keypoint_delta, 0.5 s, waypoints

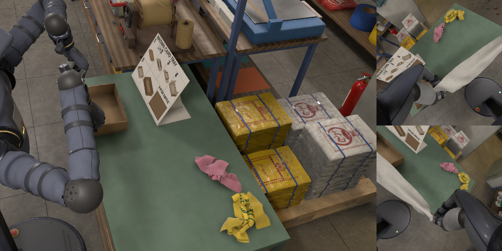R -235 931 853, -35 93 -14, 81 37 46, 0, tips 13 38 125, 17 50 125, 4 43 122, -10 43 56, -22 42 51. L -321 930 1081, -35 93 -14, -91 -37 -20, 0, tips 15 -37 125, 24 -49 125, 7 -51 127, -10 -43 56, -22 -42 51. Base. Camera 2270, 8 72 69, 99 -11 0

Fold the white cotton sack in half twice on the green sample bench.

R500550500496497498503501502t505525490i503486495m502496497r500500500l501499500 L500550500500499501500499501t502472489i496512494m497514492r500500500l500500500 B500500500
